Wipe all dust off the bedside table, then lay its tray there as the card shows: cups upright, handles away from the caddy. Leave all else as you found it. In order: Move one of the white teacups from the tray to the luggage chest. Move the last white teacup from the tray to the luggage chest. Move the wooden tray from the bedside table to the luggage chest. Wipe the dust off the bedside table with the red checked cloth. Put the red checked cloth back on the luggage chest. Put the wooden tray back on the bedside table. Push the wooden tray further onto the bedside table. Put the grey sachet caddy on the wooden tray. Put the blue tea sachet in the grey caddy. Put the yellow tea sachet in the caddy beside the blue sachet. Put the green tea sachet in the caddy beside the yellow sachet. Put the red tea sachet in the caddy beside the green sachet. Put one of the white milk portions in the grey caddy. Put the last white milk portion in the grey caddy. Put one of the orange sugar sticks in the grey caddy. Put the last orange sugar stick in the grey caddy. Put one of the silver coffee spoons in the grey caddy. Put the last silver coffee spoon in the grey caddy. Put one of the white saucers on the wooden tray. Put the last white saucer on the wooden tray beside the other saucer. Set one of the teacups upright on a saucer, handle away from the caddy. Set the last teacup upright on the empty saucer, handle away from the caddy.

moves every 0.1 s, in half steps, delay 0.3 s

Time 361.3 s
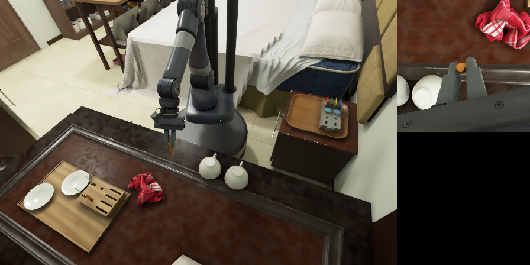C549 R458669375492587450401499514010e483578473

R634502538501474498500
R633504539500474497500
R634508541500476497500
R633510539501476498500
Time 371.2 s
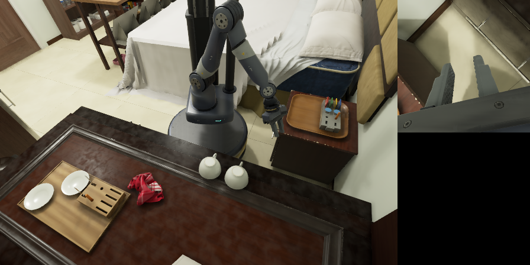C549 R575701409529586459418500442028e518585466

R372480447499524502500
R376482449499524502500
R373482450499524502500
R373484450502524501500
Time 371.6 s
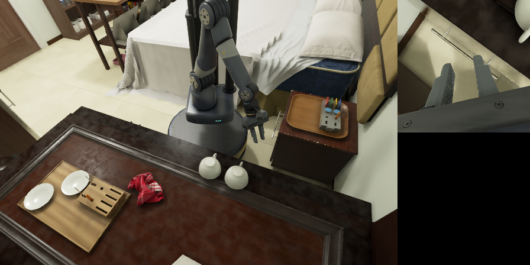C549 R548697398522586455410500457028e505581467

R373484450502524501500
R370486450499526502500
R369486452499524502500
R369486452499524502500
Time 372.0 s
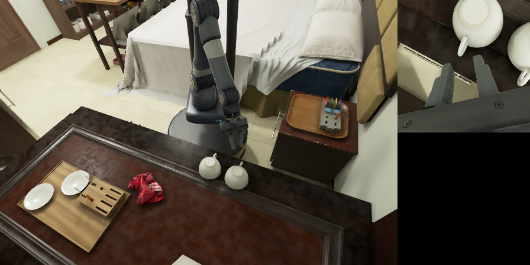C549 R522694387514587452403501474028e496579468

R370486453499524502500
R372488457499524502500
R370490457500524500500
R367490458500524500500
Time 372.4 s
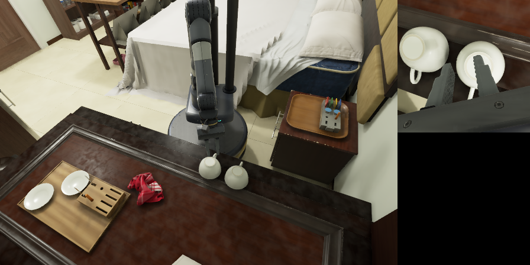C549 R494691377505586450400501491028e490579466

R366490459500524503500
R364490461500524503500
R364492461499524502500
R362494464499526502500
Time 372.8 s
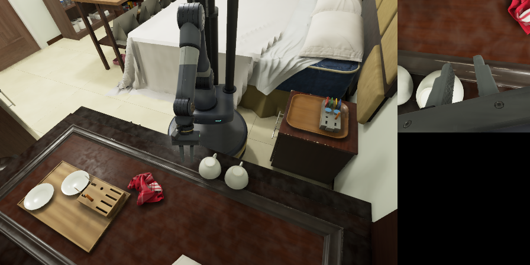C549 R466689368496587450400501509028e483581460

R365494467499524502500
R366496465500524500500
R366498462500524500500
R366500462499524502500
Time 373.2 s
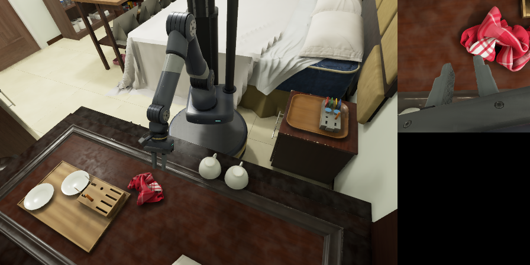C549 R437687360487587452404500527028e473585452

R365500464499524502500
R367502468500524503500
R367502471499524502500
R370502473499522502500
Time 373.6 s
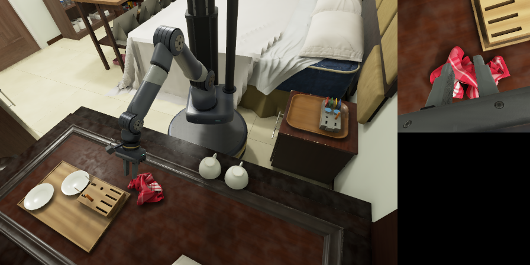C549 R409687352479587455410501543028e461593443

R371502476499522502500
R394514481499518502500
R421526486500514500500
R456532492499508502500
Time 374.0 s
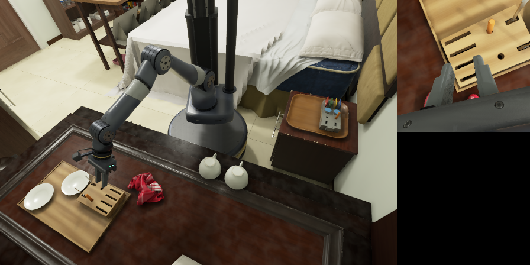C549 R380688346471587459419500558028e447607434

R481532498499504502500
R496518499
hold
hold
